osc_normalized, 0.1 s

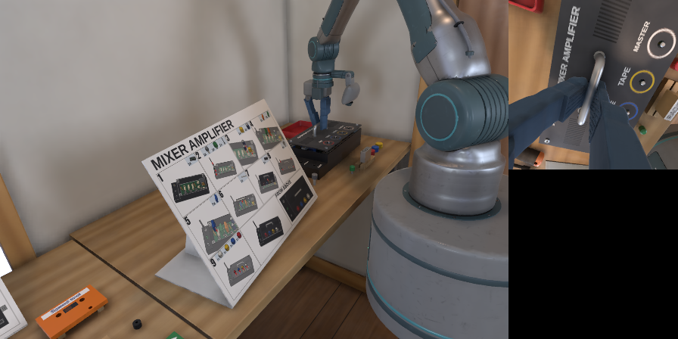R 479 -307 903, 0 0 -100, -100 -2 0, 9. Base. Camera -46 691 1282, 58 -69 -43, -78 -62 -7

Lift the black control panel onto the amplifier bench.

[0.000, 0.003, 0.052, 0.000, 0.000, 0.000, 0.99, 0.000, 0.000, 0.000]
